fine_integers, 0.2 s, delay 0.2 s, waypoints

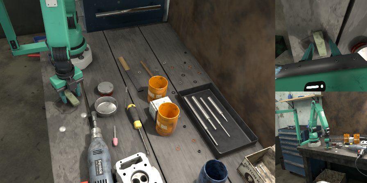R 247 -46 15, -2 0 -100, -37 93 1, 50. Camera 973 -30 771, -65 24 -72, 31 95 3
24702,-4553,1462,5888,-30704,-93,4996

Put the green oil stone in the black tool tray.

24685,-4568,1512,5785,-30733,-115,996
